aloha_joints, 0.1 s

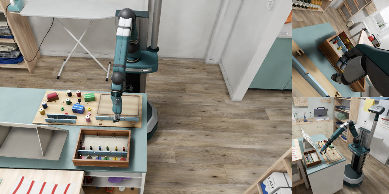R joints 8 22 111 7 -15, 621 -75 93, 4 -17 -98, 100 7 3, 24, tips 15 28 125, 21 66 125, 4 66 125. Torso joints 588. Base. Camera 1416 28 1133, -68 5 -73, 2 100 6
[0.143, 0.381, 1.943, 0.123, -0.270, 0.25, 0.015, 0.028, 0.125, 0.021, 0.066, 0.125, 0.004, 0.066, 0.125, 0.588, 0.000, 0.000, 0.000]

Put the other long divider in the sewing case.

[0.137, 0.331, 2.045, 0.095, -0.274, 0.27, 0.015, 0.026, 0.125, 0.021, 0.067, 0.125, 0.004, 0.067, 0.125, 0.588, 0.000, 0.000, 0.000]
